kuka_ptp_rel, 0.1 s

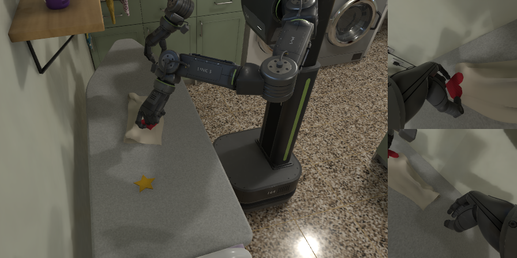R joints 108 9 -109 99 -113 73 -83, 520 59 999, 0 0 -100, 100 0 0, 14, tips 12 26 105, 18 52 105, 4 53 105, -11 53 102, -23 54 92. L joints 73 55 -77 97 44 -80 77, 592 316 929, -1 0 -100, -85 -53 1, 30, tips 13 -11 92, 13 -69 92, 5 -38 53, -8 -36 48, -19 -35 43. Torso joints 709. Camera 656 1025 1563, -20 -70 -69, -96 28 -1

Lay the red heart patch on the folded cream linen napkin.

R: GRIP(14.2)
L: PTP_REL {A1 1.12, A2 -0.64, A3 -2.18, A4 -0.49, A5 0.36, A6 0.47, A7 1.08}
L: GRIP(15.0)
